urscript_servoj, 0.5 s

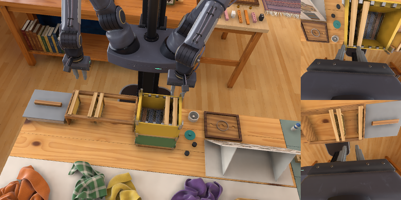R joints 5 12 -6 117 -24 50 5, 356 -300 248, 0 0 -100, 0 -100 0, 27. L joints -14 24 1 100 -22 64 26, 432 151 303, 0 0 -100, 0 -100 0, 36. Torso joints 568. Camera 1058 41 1122, -57 -1 -82, -9 99 6
servoj([0.0823, 0.2070, -0.1082, 2.0434, -0.4235, 0.8810, 0.0856]) # right
rq_move(193) # right
servoj([-0.2448, 0.4207, 0.0207, 1.7418, -0.3850, 1.1152, 0.4578]) # left
rq_move(173) # left
set_torso([0.568])

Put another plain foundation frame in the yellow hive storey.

servoj([-0.0407, 0.5804, -0.1013, 1.9750, -0.5012, 0.6428, 0.3699]) # right
servoj([-0.0006, 0.3386, -0.0720, 1.8283, -0.3914, 0.9963, 0.1512]) # left
rq_move(65) # left
